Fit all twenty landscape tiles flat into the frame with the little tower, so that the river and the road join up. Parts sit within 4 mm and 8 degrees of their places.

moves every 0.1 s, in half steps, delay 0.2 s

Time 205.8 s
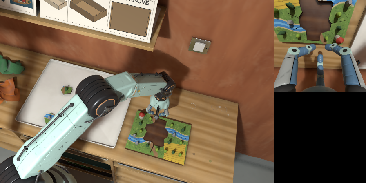C559 R536773388501600500429500570030t500477646i520512646m480512646e477663345

R404500549500516500500
R403500547500514500500
R399500548501514502500
R399500548501516502500
R404500549501516502500
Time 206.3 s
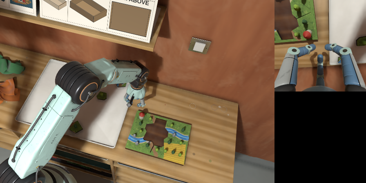C559 R509773402500600500440501580030t500477646i520512646m480512646e463657352

R402500550501516502500
R404502549501516502500
R405510547500516500500
R410520543500514500500
R429530536501514502500
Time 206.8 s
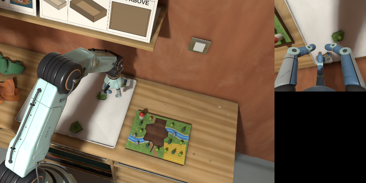C559 R483774415500600500453501588030t500477646i520512646m480512646e450655358

R449534526501514502500
R467528515500514500500
R478516510502510499500
hold
R498502501
